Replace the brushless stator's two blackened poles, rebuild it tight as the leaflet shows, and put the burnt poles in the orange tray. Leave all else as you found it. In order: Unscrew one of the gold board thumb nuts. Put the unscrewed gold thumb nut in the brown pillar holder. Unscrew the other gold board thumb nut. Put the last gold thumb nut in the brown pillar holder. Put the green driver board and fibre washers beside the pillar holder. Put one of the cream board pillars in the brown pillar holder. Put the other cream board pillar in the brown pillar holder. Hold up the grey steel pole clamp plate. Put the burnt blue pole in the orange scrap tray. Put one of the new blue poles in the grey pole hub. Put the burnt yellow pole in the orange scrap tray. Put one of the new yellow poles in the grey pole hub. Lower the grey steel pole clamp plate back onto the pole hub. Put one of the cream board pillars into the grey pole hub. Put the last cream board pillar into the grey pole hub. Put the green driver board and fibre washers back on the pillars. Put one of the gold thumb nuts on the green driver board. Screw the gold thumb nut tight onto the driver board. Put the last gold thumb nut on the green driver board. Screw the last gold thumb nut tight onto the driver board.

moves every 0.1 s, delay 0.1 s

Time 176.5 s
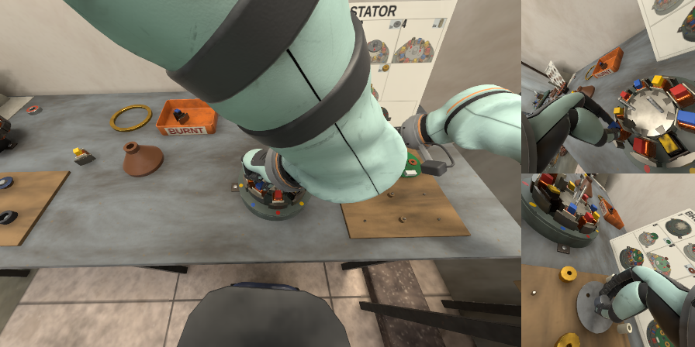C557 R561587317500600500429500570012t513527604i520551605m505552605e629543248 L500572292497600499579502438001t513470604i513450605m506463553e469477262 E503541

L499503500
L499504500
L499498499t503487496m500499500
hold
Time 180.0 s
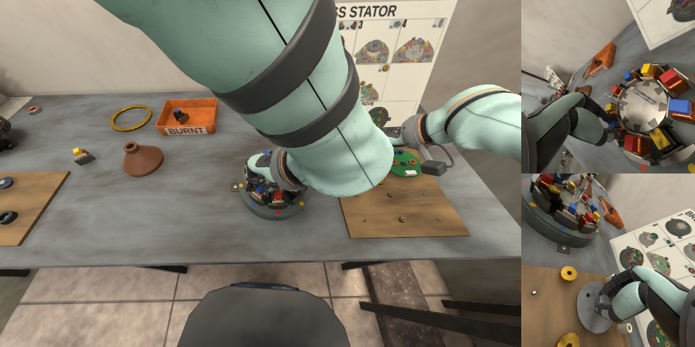C557 R561587317500600500429500570012t513527604i520551605m505552605e629543248 L500578293490599489576501435001t513470604i513450605m506462553e472481267 E503541

hold
L499499499500499500500t501493498i501506498
Lt500501500i500501500
Li500499500
Lt500502500i500498500
L499498499t500502500i500498500
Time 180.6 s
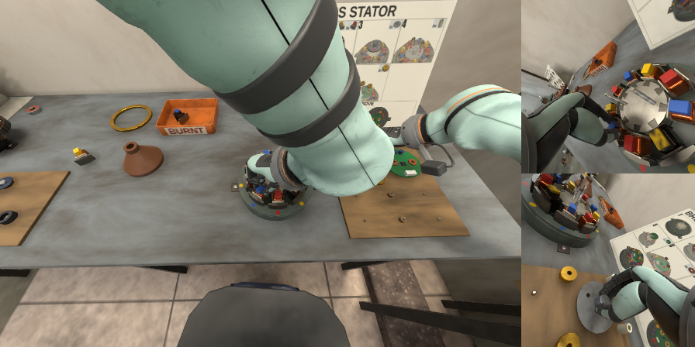C557 R561587317500600500429500570012t513527604i520551605m505552605e629543248 L500578293490599489577501436004t513472605i513448605m506462553e472481267 E503541

L499496499t500503500i500497500
L499489499t500508500i500493500m500502503
L499482499500503499500i500494500m500500504
Ri498491497 L504482498500516498500m500502506
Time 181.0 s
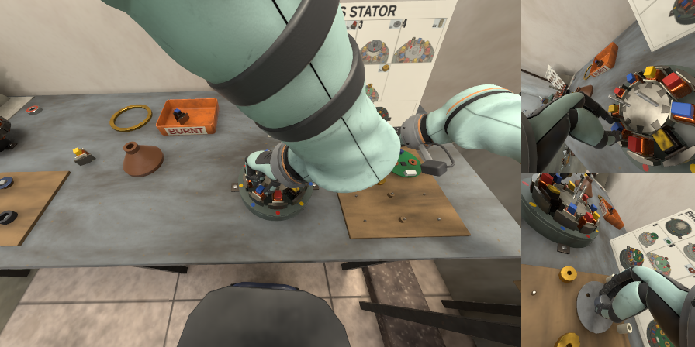C557 R561587317500600500429500570012t513527604i520551605m505552605e629543248 L500575293490599489577500436010t513476605i513444605m506463554e471480266 E503541

L509485498500529497500m500501506
L511489499500536497500m499500505e475499512
L512493499500538496500m499500503
L513496499500538496500
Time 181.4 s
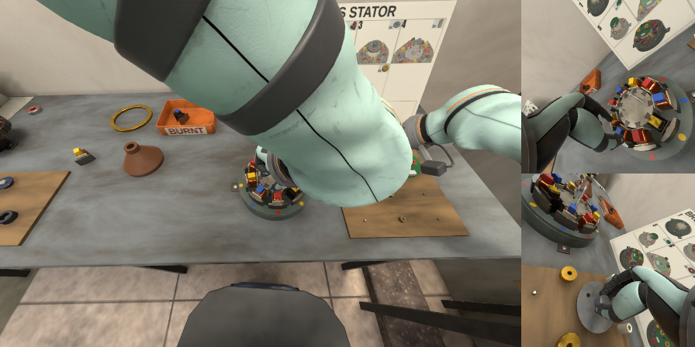C557 R561587317500600500429500570012t513526604i519551605m505552605e629543248 L505569293491599494534497406015t513480605i513441605m505463561e459478269 E503541

L512498499500538496500m500500501
L512499499500538495500
L512500499499538495500
L512502499499538496500
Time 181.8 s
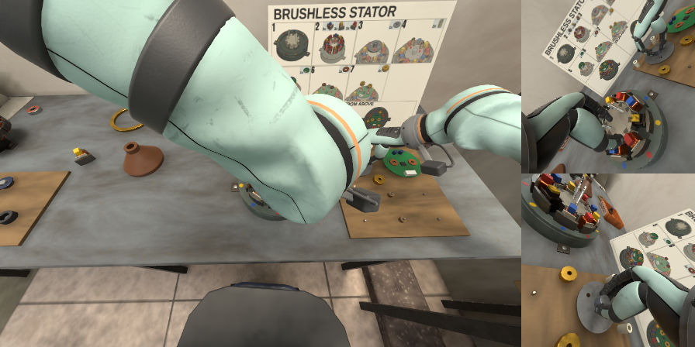C557 R561587317500600500429500570012t513527604i519551605m505552605e629543248 L511569293494600498476497403015t513480605i513441605m505464562e446484280 E503541

L512503499500538496500
L512507499500537495500
L510511499499534496500
L505513499499521497500
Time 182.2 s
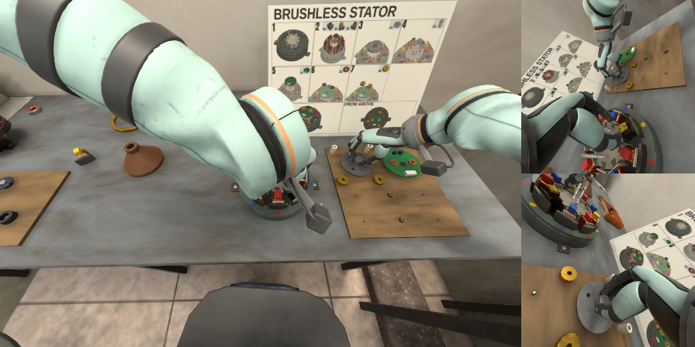C557 R562587317500600500429500570012t513526604i519551605m505552605e629543248 L517572292499600500428499430015t513480605i513441605m505464562e434498291 E503541

L501513499
L499510498
L499507498500500500500
L499503499
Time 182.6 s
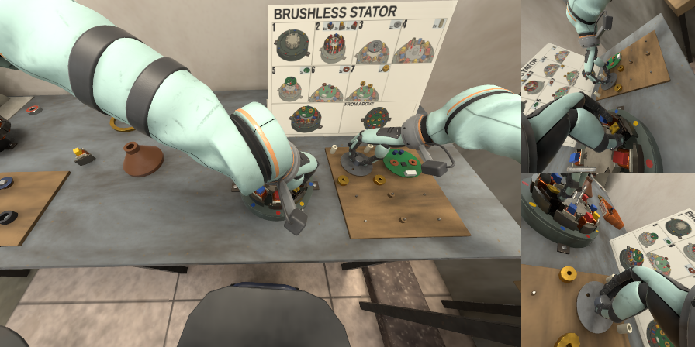C557 R562587317500600500429500570012t513527604i519551605m505552605e629543248 L518577292500600500424500435015t513480605i513441605m505464562e433503294 E503541

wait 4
Rt501515496
hold
hold
Lt500495500i500505500
hold
Lt500495500
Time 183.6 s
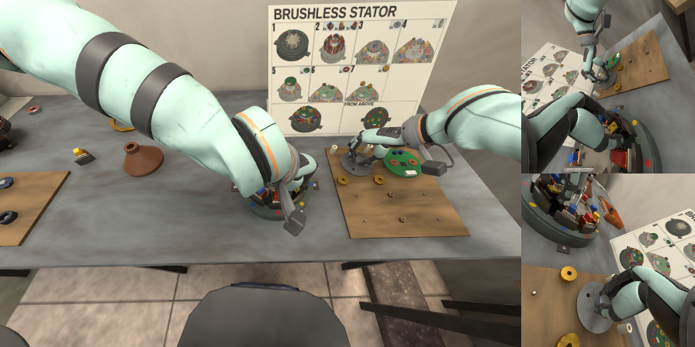C557 R562587317500600500429500570012t512526605i519551605m505552605e629543248 L518578292500600500424500435013t513478605i513443605m505464562e433503294 E503541

Lt500495500i500505500
Lt500495500i500505500
Li500505500
Lt499495500i500505500
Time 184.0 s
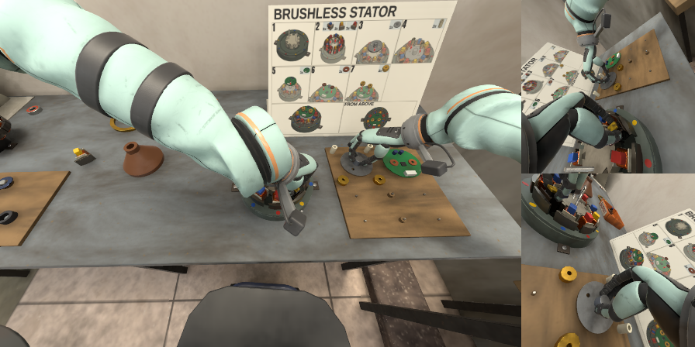C557 R562587317500600500429500570012t512526605i519551605m505552605e629543248 L518578292500600500424500435004t513473605i513448606m505464562e433503294 E503541

Lt500499500i500503500
Lt500495498i501506498
Lt501490496i502510496m500500498
Lt501486495i502513495m500500497
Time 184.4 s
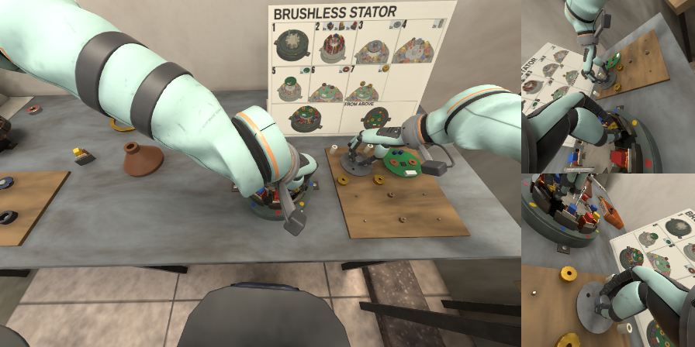C557 R562587317500600500429500570012t512526605i519551605m505552605e629543248 L518578292500600500424500435002t513472605i513451605m505463562e433503294 E503541

hold
Lt501486495m500500497
Lm500500497
Li502513495
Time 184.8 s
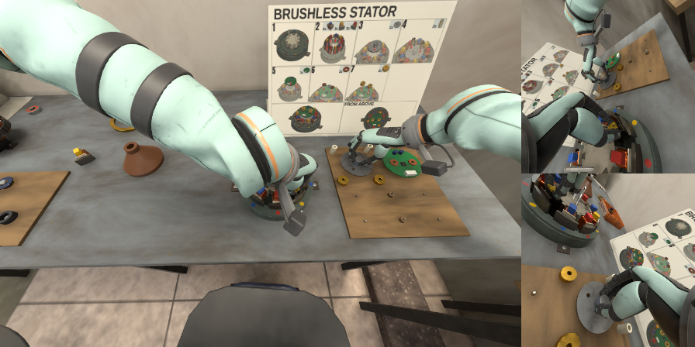C557 R562587317500600500429500570012t512526605i519551605m505552605e629543248 L518578292500600500424500435001t513471604i513451605m505463558e433503294 E503541

hold
Lt502487496m500500497
L499496499
L499492499
L499486499m500500498
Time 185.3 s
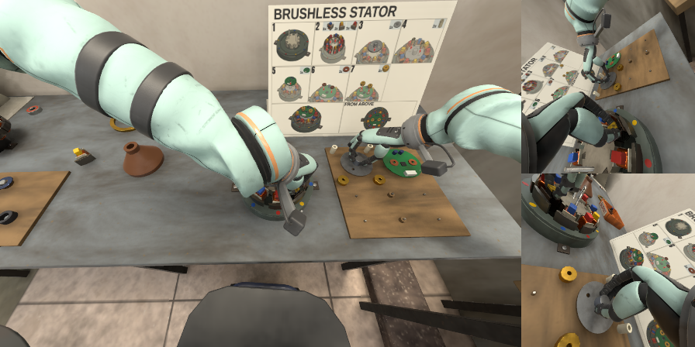C557 R562587317500600500429500570012t512526605i519551605m505552605e629543248 L518577292500600500424500435001t513471604i513451605m505463555e433503294 E503541

L499481499
L499478499
L499476499
L496474502
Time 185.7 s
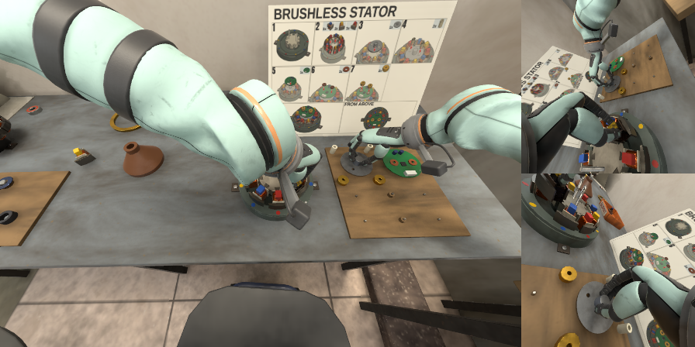C557 R562587317500600500429500570012t512526605i519551605m505552605e629543248 L518570293500600500424500435001t513471604i513451605m505463553e431498291 E503541

L491471508500499500500
Rt500515495m501493497 L483471517500497500500
L474476527500497500500
L468483534500497500500
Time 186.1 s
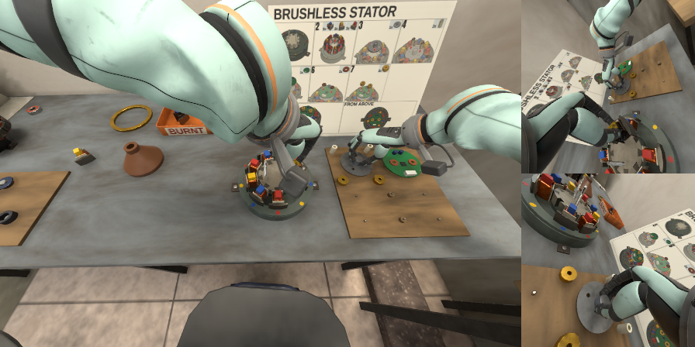C557 R562587317500600500429500570013t512526605i519551605m505552605e629543248 L512557299500600500426500433001t513471604i513451605m505463553e420495285 E503541

L466490536500496500500
L465494536501496500500
L465496537501495500500
L466498537500495500500
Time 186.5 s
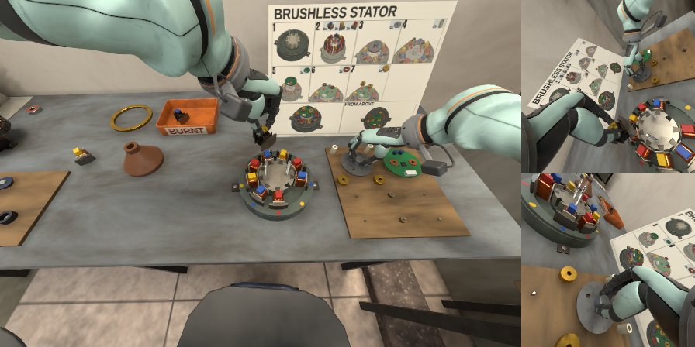C557 R562587317500600500429500570013t512526605i519551605m506552605e630543248 L498554315501600500430500429001t513471604i513451605m505463553e407501283 E503541

L466500537500495501500
L466501537501495501500
L466502536501495500500
L466504536501495500500
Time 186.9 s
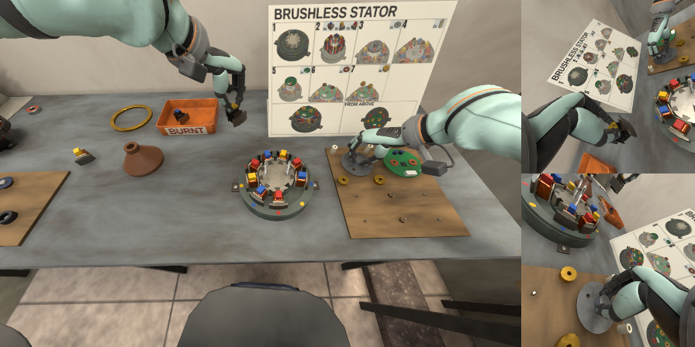C557 R562587317500600500429500570013t512526605i519551605m506552605e630543248 L485554330500600499434500425001t513471604i513451605m505463553e402506282 E503541

L465505536501496500500
L466507536501496500500
Rt502516495i499492497m499494498 L466508536501495500500e500509505
L467509535501496501500e501510506
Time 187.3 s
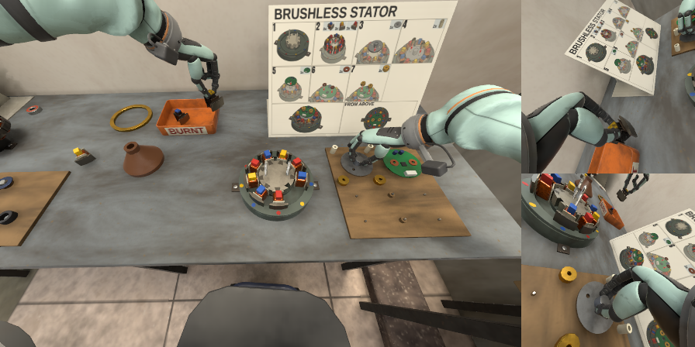C557 R562587316500600500429500570013t512526605i519550605m506552605e630543248 L468558349501600500440500420001t513471604i513451605m505463553e397512282 E503541

L468510534501497501500
L473512529501497500500
L480514521501497500500
L489515513
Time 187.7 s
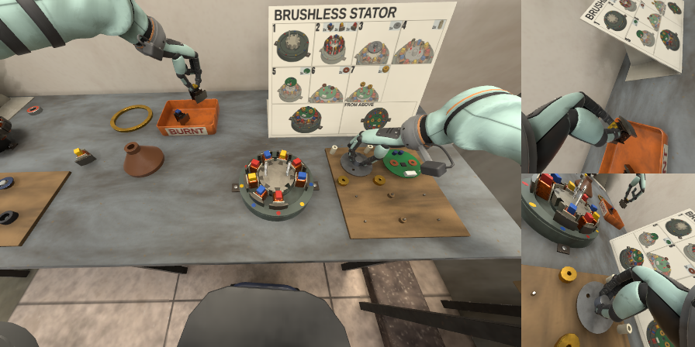C557 R562587317500600500429500570013t512526605i519551605m506552605e630543248 L456563362500600500443500418001t513471604i513451605m505463553e398517285 E503541

L496518504
L500517499
L500513498
L500508499
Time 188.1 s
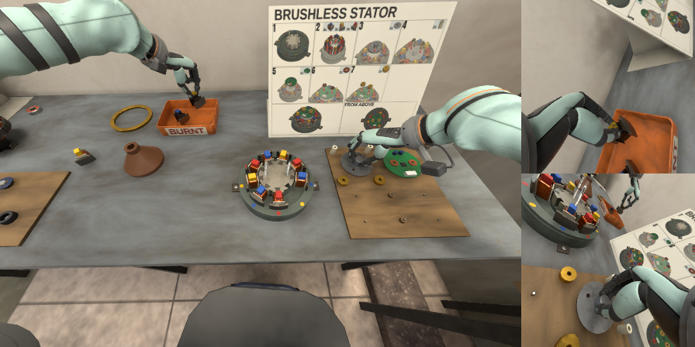C557 R562587317500600500429500570013t512526605i519551605m506553605e630543248 L453572366500600500445500417001t513471604i513451605m505463553e397522286 E503541

hold
hold
hold
Rt503516495m500493497
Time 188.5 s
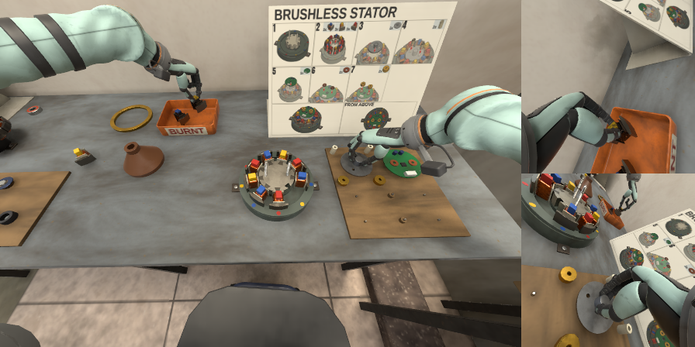C557 R562587317500600500429500570013t512526605i519551605m506552605e630543248 L453574366500600501445500417001t513471604i513451605m505463553e397523287 E503541

hold
L501498498
hold
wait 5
L500503499
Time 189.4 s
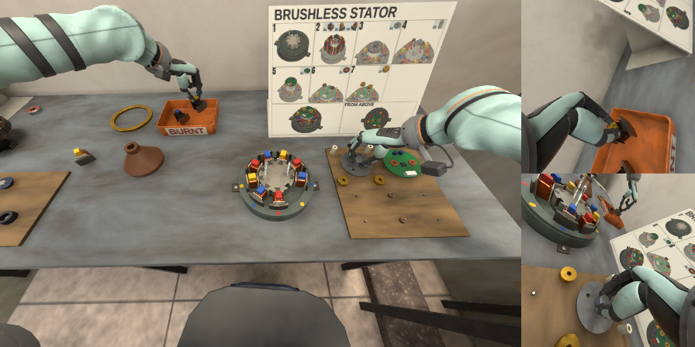C557 R562587317500600500429500570013t512526605i519551605m506552605e630543248 L453574366500600501445500417001t513471604i513451605m505463553e397522287 E503541

L500508499
L500514499
L500517499
L500515498
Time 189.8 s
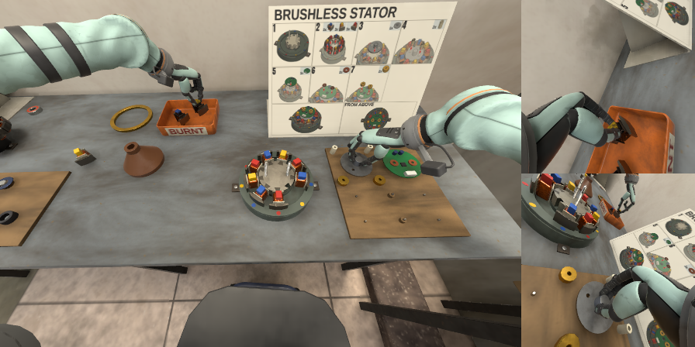C557 R562587317500600500429500570013t512526605i519551605m506552605e630543248 L454579366500600500445500417001t513471604i513451605m505463553e397525287 E503541

L499511498e503504504
L499507499
L500503499
hold
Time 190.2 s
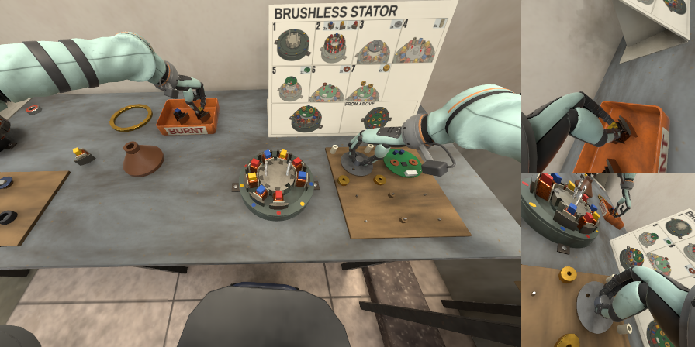C558 R562587316500600500429500570013t512526605i519551605m506552605e630543247 L454584366500600500445500417001t513471604i513451605m505463553e398526288 E503541

hold
hold
L500499499t500493498i501507498
L500499499500499500500t500499500i500501500
Lt500501500i500499500
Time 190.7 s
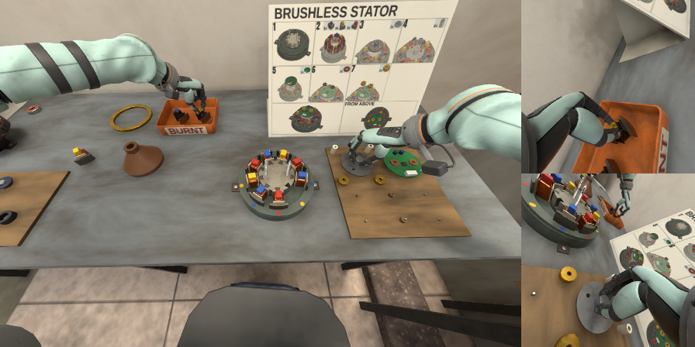C558 R562587316500600500429500570013t512526605i519551605m506552605e630543248 L454584366500600501445500417001t513471604i513451605m505463553e398526288 E503541

L500498499500500500500t500502500i500498500
Lt500502500i500498500
L499497499t500502500i499497500
L499494499t500508500i499492500m500501502
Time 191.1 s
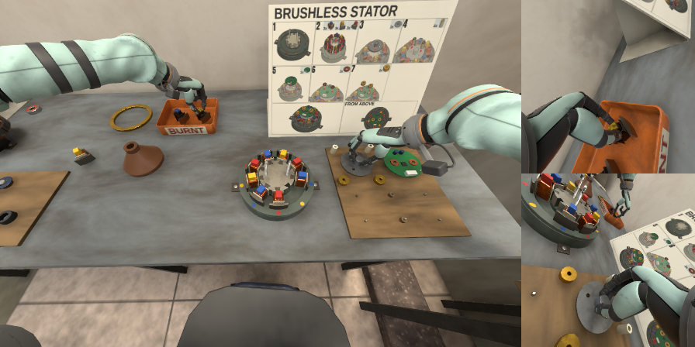C558 R562587316500600500429500570013t513526605i519551605m506552605e630543248 L454584366500600500445500416005t513474605i513449606m505463553e398526288 E503541

L500490499t500507500i500493500m500501506
L500485498
L500480498
L500479499500501500500m500500502
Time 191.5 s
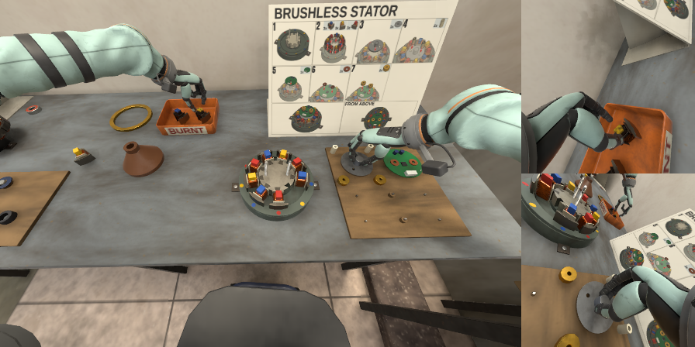C558 R562587316500600500429500570013t513526605i519551605m506552605e630543248 L453578366500600500445500416015t513480605i513441606m505464559e397524287 E503541

L499479498m500500502
L492481494
L483485490500501500500m500500502
L471487485500503500500
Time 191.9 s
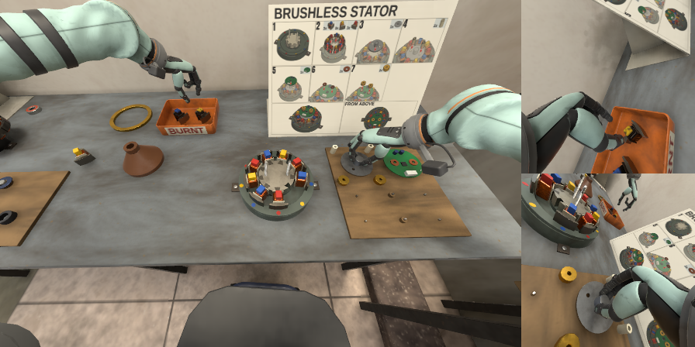C558 R562587316500600500429500570013t513526605i519551605m506552605e630543248 L450571364500600501444501417015t513481605i513441606m505464561e394521284 E503541

L462490480500504500500m500499501
L457493477500505500500m500499501e476499473
L456494476499506500500
L456495476499506500500
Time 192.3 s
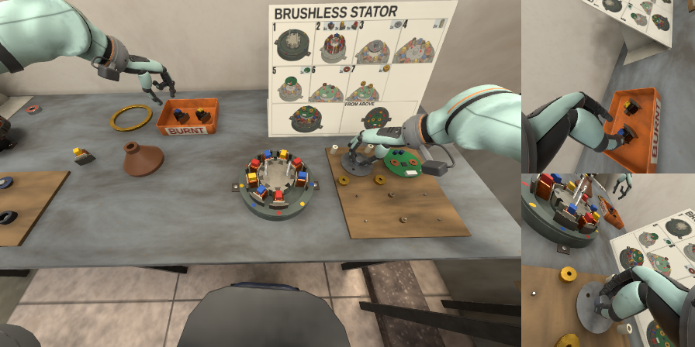C557 R562587317500600500429500570013t513526605i519551605m506552605e630543248 L432568355500600501438501422016t513481605i513441606m505464562e383521272 E503541

L456497476499506500500
Rt503516494i499493497 L455498476499506500500
L455499476499506500500
L455500476499506500500
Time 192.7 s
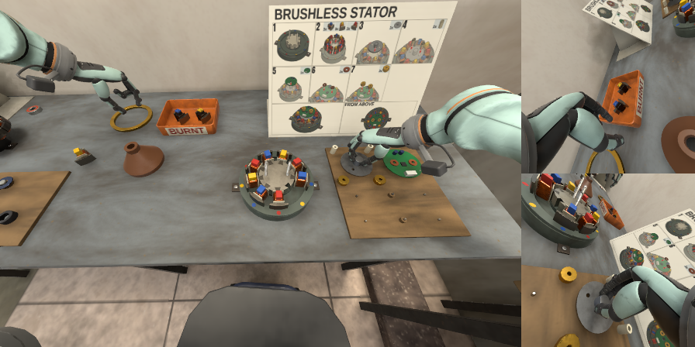C557 R562587317500600500429500570013t513527604i519551605m506552605e630543248 L412567345500600501431501427016t513481605i513441606m505464562e376522259 E503541

L456500476499506500500
L456501476500506500500
L456503476500506500500
L457505477499505500500
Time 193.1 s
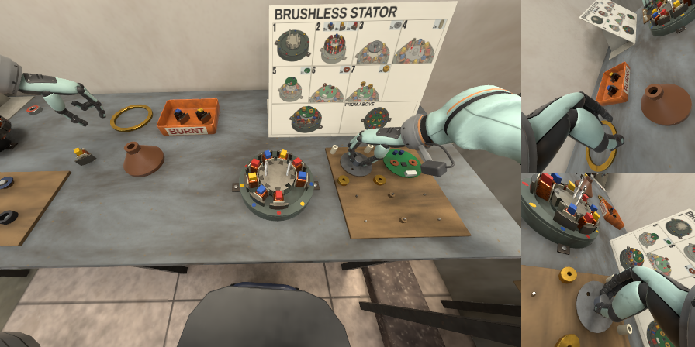C557 R562587317500600500429500570013t514527604i519552605m506552605e630543248 L393568335501600501425501434016t513481605i513441606m505464562e372522248 E503541

L460506479499504501500
L472506484
L484506490500501500500
L489506493500501500500
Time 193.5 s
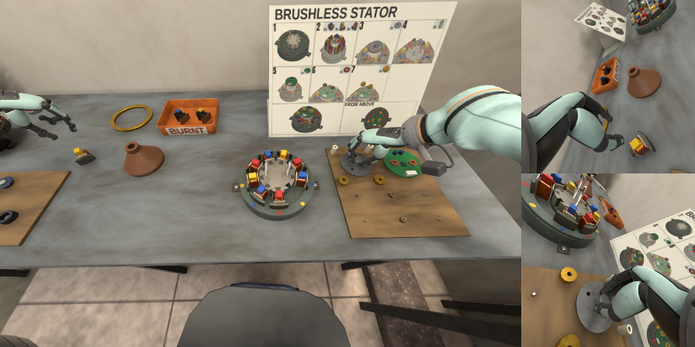C557 R562587317500600500429500570013t514527604i519552605m506552605e630543248 L380572329501600501422501437016t513481605i513441606m505464562e371522244 E503541

Rt500515495i499492498m499493497 L493511495499501501500e502499503
L498517497e502500505
L501517499500500501500
L501515499
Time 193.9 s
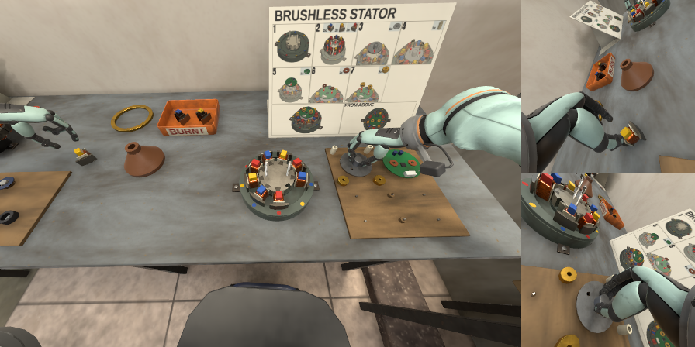C557 R562587317500600500429500570012t514527604i520551605m505552605e630543248 L378579328500600500422500438016t513481605i513441606m505464562e371522245 E503541

L501508499
hold
L501499499
hold
L501498499
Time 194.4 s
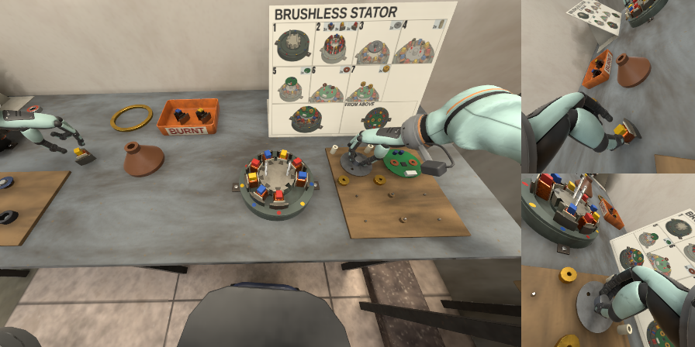C557 R562587317500600500429500570012t514527604i520551605m505552605e630543248 L378581328499600500422499438016t513481605i513441606m505464562e371523245 E503541

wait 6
L501499499500499500500
L500503498500497500500
Rt499515495 L499506498500496499500
L499507499500497499500
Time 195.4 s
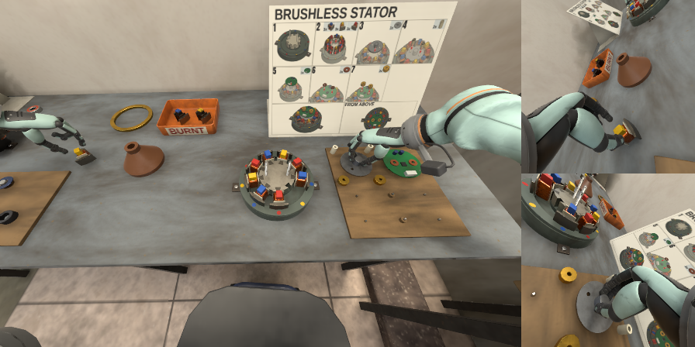C557 R562587317500600500429500570012t514527604i520551605m505552605e630543248 L378583327500600500423500436016t513481605i513441606m505464562e371523244 E503541

L500506499
hold
L501499499
hold
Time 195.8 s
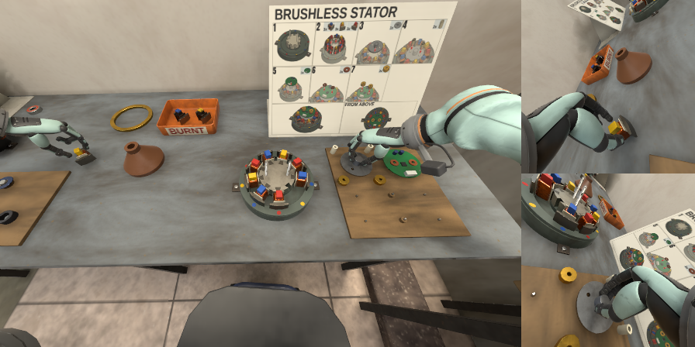C557 R562587317500600500429500570012t513527604i520551605m505552605e630543248 L378585327501600500425500434016t513481605i513441606m505464562e371523245 E503541

hold
Lt500494500i500506500
hold
Lt500494500i500506500
Lt500495500i500506500
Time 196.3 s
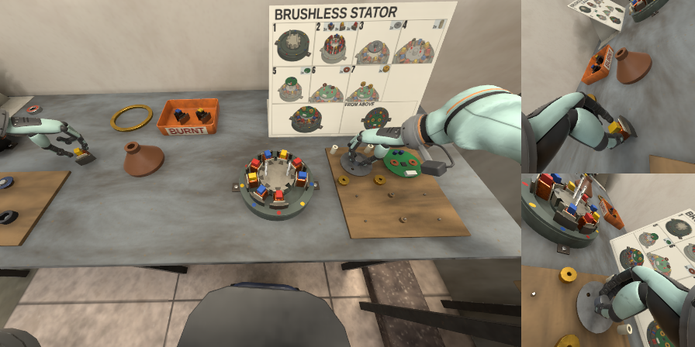C557 R562587317500600500429500570012t513527604i520551605m505552605e630543248 L378585327501600500425500434010t513477605i513445606m505464562e371523245 E503541

Lt500495500i500506500
Lt500495500i501506500
Lt500495500i501506500
Lt500496499i501506498
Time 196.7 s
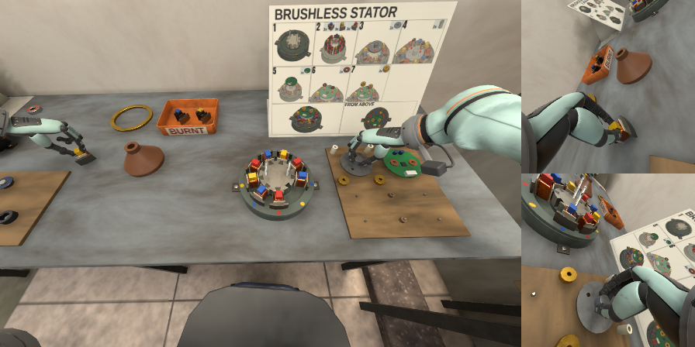C557 R562587317500600500429500570012t513527604i520551605m505552605e630543248 L378585327501600500425500434003t513472605i513450606m505463562e371523245 E503541

Lt501491497i502510496m500500498
Lt501486494i502515493m500500497
hold
Lt501485495i502515495m500500497
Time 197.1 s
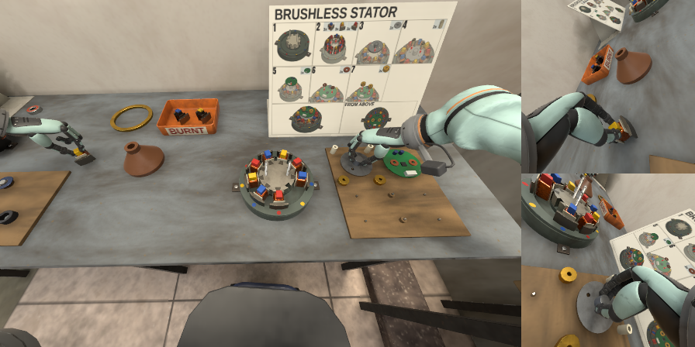C557 R562587317500600500429500570012t512527604i520551605m505552605e630543248 L378585327500600500425500434001t513472605i513452605m505463560e371523245 E503541

Lt502485495m500500497
hold
Li503515494m500500497
L500495499
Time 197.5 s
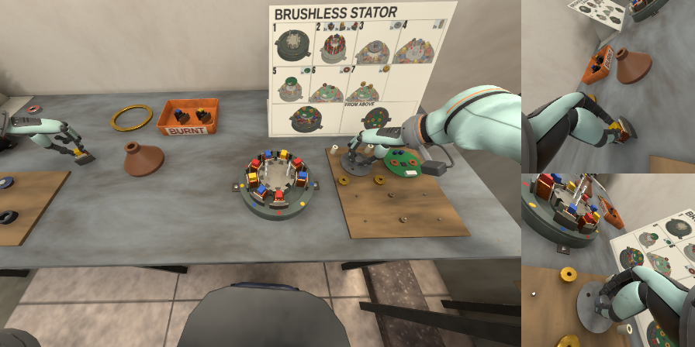C557 R562587317500600500429500570012t512527604i520551605m505552605e630543248 L378585327501600500425500434001t513472604i513452606m505463557e371523245 E503541

L500490499
L501483499m500500498
L501476498
L500473498
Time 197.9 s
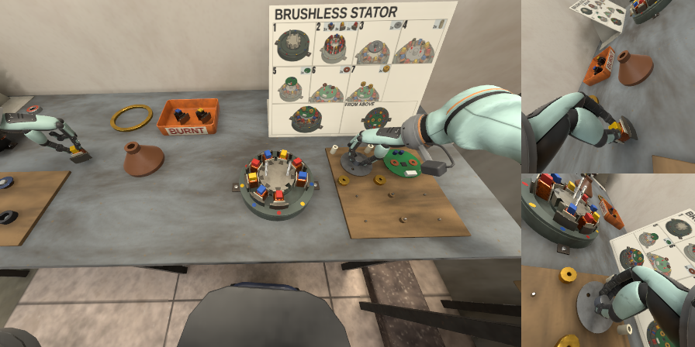C557 R562587317500600500429500570012t512527604i520551605m505552605e630543248 L378580327501600500425500434001t513472604i515452606m505463555e371522243 E503541

L500473499m500499498
L501473500
L501474499
L506477497
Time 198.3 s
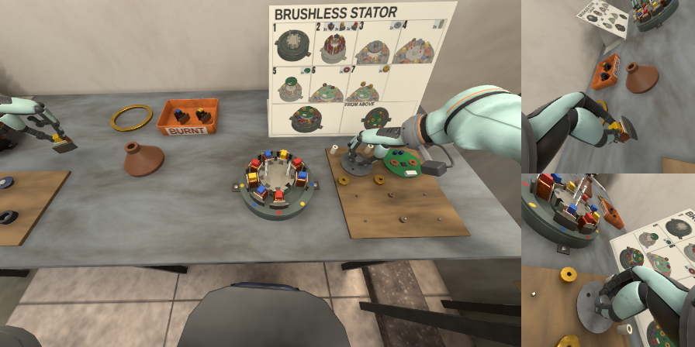C557 R562587317500600500429500570012t512527604i520551605m505552605e630543248 L378571327500600500425500434001t512472604i515452606m505462553e371522243 E503541

L514482496
L525484493t504485495
L537485490
L546486488
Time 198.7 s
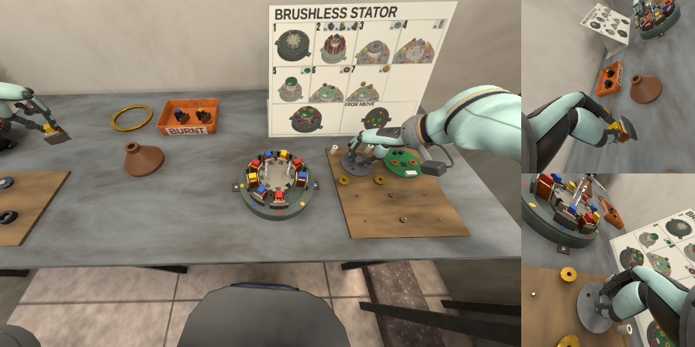C557 R562587317500600500429500570012t512527604i520551605m505552605e630543248 L384563326500600500425500434001t513472604i515452606m505462552e371521240 E503541

L550487487
L550488487500499499500
L550489487
L551490487
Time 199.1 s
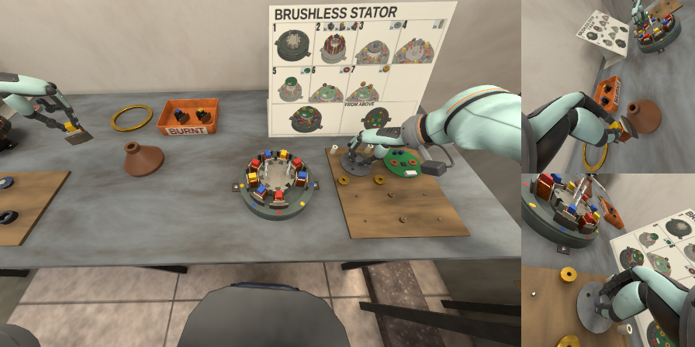C557 R562587317500600500429500570012t512527604i520551605m505552605e630543248 L407557320500600500425500433002t514472605i515452606m505462552e370520236 E503541

Rt502515495 L552491487
L552492487
L551493487500500499500
L551493487
